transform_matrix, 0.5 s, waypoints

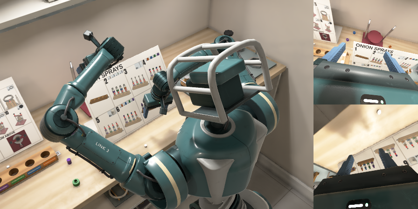R 407 -60 113, 28 1 -96, 27 96 9, 73. L 541 110 369, 74 -1 -67, -1 -100 0, 110. Base. Camera -384 550 1057, 58 -46 -67, -64 -77 -3
right matrix: -0.922 0.269 0.278 0.407 0.283 0.959 0.013 -0.060 -0.263 0.091 -0.960 0.113; gripper: 0.073
left matrix: 0.670 -0.011 0.742 0.541 -0.006 -1.000 -0.008 0.110 0.742 0.001 -0.670 0.369; gripper: 0.110
base: 0.000 0.000 0.000

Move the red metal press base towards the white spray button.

right matrix: -0.769 0.544 0.335 0.408 0.588 0.808 0.039 -0.065 -0.250 0.227 -0.941 0.158; gripper: 0.068
left matrix: 0.670 -0.011 0.742 0.541 -0.007 -1.000 -0.008 0.110 0.742 0.001 -0.670 0.369
